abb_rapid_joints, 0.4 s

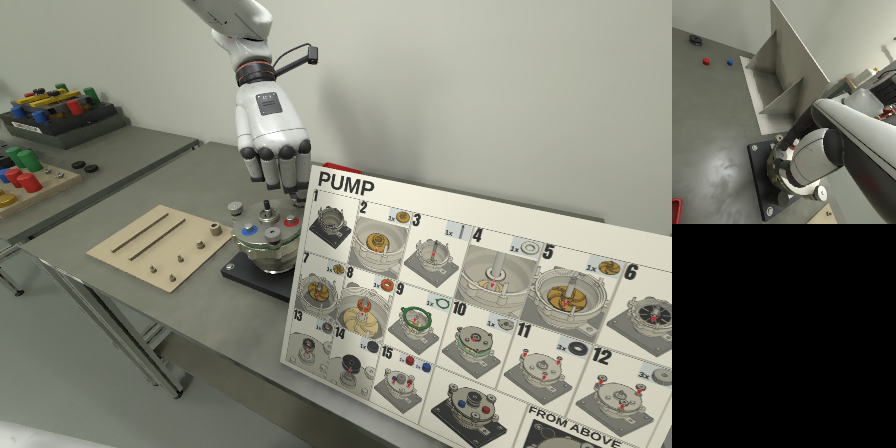R joints -4 40 78 -56 117 117, 595 -40 1003, 1 -1 -100, -85 -52 0, 4, tips 20 48 175, 23 84 177, 9 64 89, -14 61 79, -30 59 72. Torso joints 586. Camera 136 -216 1321, 76 17 -63, 18 -98 -5
MoveAbsJ [-4.4,39.7,78.3,-55.6,117.3,117.3], vmax, fine, tool0;
g_MoveTo 4.3;
Set_thumb [20.5,48.4,175.5];
Set_index [22.8,83.8,177.4];
Set_middle [9.1,64.4,88.7];
Set_ring [-14.4,61.5,78.9];
Set_little [-30.4,59.2,72.1];
Set_torso [585.7];

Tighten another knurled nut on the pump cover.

MoveAbsJ [0.5,44.5,70.3,-48.6,127.3,130.4], vmax, fine, tool0;
g_MoveTo 0.0;
Set_thumb [22.7,59.1,172.5];
Set_index [24.7,70.6,173.2];
Set_middle [9.0,64.4,88.5];
Set_ring [-14.5,61.5,78.8];
Set_little [-29.8,58.6,72.9];
